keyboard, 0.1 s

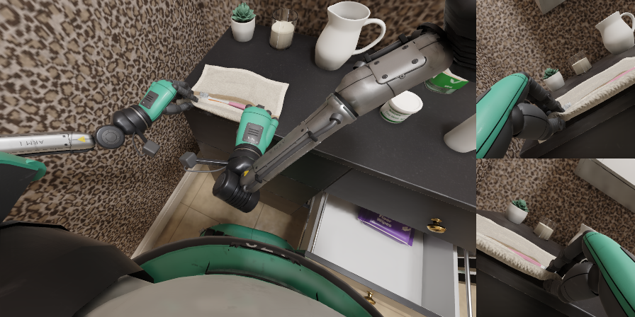R 22 371 293, 11 74 67, 28 -67 69, 4, tips 15 33 126, 21 53 126, 4 52 126, -13 46 121, -28 49 109. L -142 375 367, 47 71 52, -36 69 -62, 1, tips 13 -38 125, 20 -54 126, 4 -54 126, -12 -47 121, -28 -49 109. Base. Head 14 55. Camera 1250, -3 89 45, 100 4 0

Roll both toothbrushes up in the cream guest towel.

R> r2 w1 k2 j1 x4 thumb 0 1 0 index 0 -1 0 middle 0 -1 0 L> d1 r2 w2 k2 j1 x1
